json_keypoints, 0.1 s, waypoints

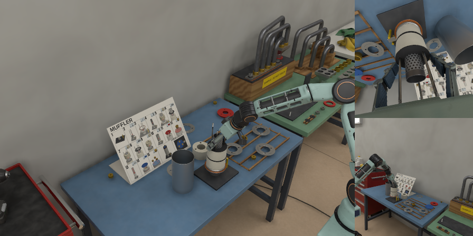R 648 76 205, 50 0 -86, 2 100 0, 92. Base. Camera -68 1009 1144, 60 -57 -57, -69 -73 0
{"arm": {"points": [587.8, 76.9, 308.3, 647.3, 20.2, 204.4, 649.2, 132.5, 204.9]}, "base": [0.0, 0.0, 0.000]}

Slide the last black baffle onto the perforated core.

{"arm": {"points": [587.2, 76.4, 309.0, 647.8, 11.4, 205.6, 648.5, 140.9, 205.7]}, "base": [-0.4, 0.1, 0.000]}
